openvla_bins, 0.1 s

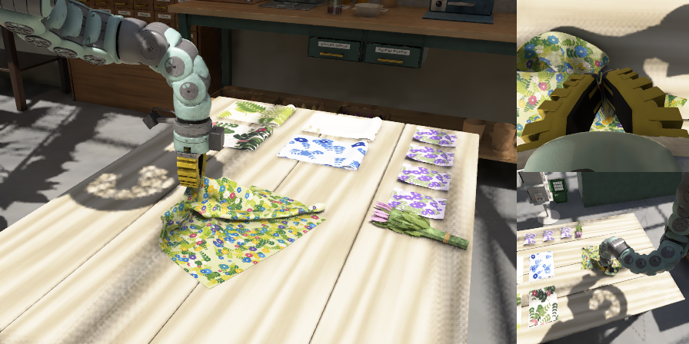R -125 10 978, -6 88 48, 19 -46 87, 2. Camera 513, 2 -90 -44

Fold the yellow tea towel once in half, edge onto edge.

129 125 123 129 122 126 11
